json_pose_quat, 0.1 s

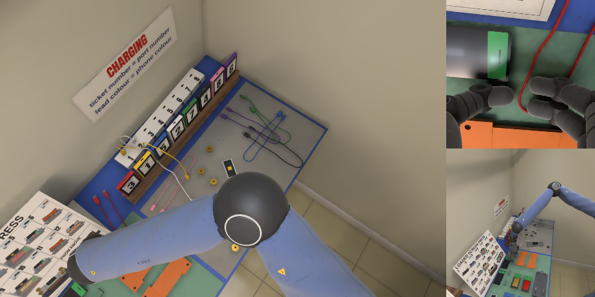R 739 -693 824, 0 0 -100, -71 -71 0, 16, tips 0 -20 158, 15 19 160, -15 19 160. Base. Camera 427 -610 1880, -8 -35 -94, -98 19 1
{"arm": {"position": [0.739, -0.693, 0.824], "rotation": [0.000, 0.924, -0.382, 0.000], "gripper": 0.016, "thumb": [0.000, -0.020, 0.158], "index": [0.015, 0.019, 0.160], "middle": [-0.015, 0.019, 0.160]}, "base": [0.000, 0.000, 0.000]}

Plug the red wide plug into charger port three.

{"arm": {"position": [0.739, -0.693, 0.823], "rotation": [0.000, 0.924, -0.381, 0.000], "gripper": 0.007, "thumb": [0.000, -0.015, 0.158], "index": [0.015, 0.014, 0.160], "middle": [-0.015, 0.015, 0.161]}}
